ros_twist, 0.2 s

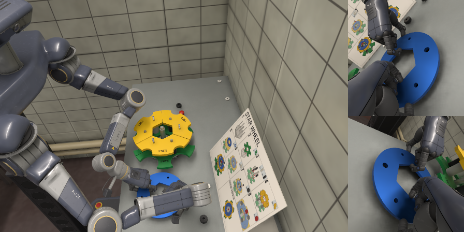R 480 -164 17, 6 10 -99, -75 66 2, 27, tips 15 19 108, 16 77 108, 6 45 63, -10 42 57, -22 41 52. L 343 -102 17, 3 10 -99, -99 14 -2, 27, tips 15 -18 108, 16 -77 108, 6 -45 63, -10 -42 56, -22 -41 51. Base. Camera 519 -661 974, -2 72 -69, 100 -4 -7

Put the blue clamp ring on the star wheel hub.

right_twist: {linear: {x: -0.017, y: -0.058, z: 0.077}, angular: {x: 0.00, y: 0.00, z: 0.00}}
right_gripper: {position: 0.012}
right_thumb: {thumb_x: 0.000, thumb_y: 0.000, thumb_z: 0.000}
right_index: {index_x: 0.000, index_y: 0.000, index_z: 0.000}
right_middle: {middle_x: 0.000, middle_y: 0.000, middle_z: 0.000}
right_ring: {ring_x: 0.000, ring_y: 0.000, ring_z: 0.000}
right_little: {little_x: 0.000, little_y: 0.000, little_z: 0.000}
left_twist: {linear: {x: -0.013, y: -0.060, z: 0.077}, angular: {x: 0.01, y: 0.01, z: 0.01}}
left_gripper: {position: 0.012}
left_thumb: {thumb_x: 0.000, thumb_y: 0.000, thumb_z: 0.000}
left_index: {index_x: 0.000, index_y: 0.000, index_z: 0.000}
left_middle: {middle_x: 0.000, middle_y: 0.000, middle_z: 0.000}
left_ring: {ring_x: 0.000, ring_y: 0.000, ring_z: 0.000}
left_little: {little_x: 0.000, little_y: 0.000, little_z: 0.000}
cmd_vel: {linear: {x: 0.000, y: 0.000}, angular: {z: 0.00}}
